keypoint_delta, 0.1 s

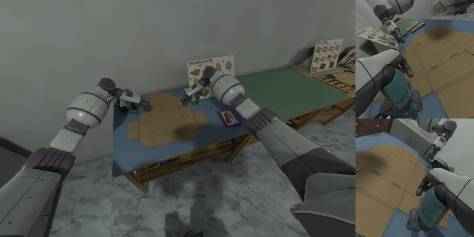R 86 597 673, -11 99 -3, -97 -11 -22, 24, tips 24 28 133, 25 89 135, 8 55 93. L -266 593 593, 12 99 3, -97 12 -22, 24, tips 24 -28 133, 25 -89 135, 9 -54 93. Base. Head -13 48. Camera 646, 0 75 66, 100 0 0

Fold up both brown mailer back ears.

R500527501496499499505500501t500501500i500500500m500500500 L499531500495500499504499501t500500500i500500499m500500500 B500500500 E500500
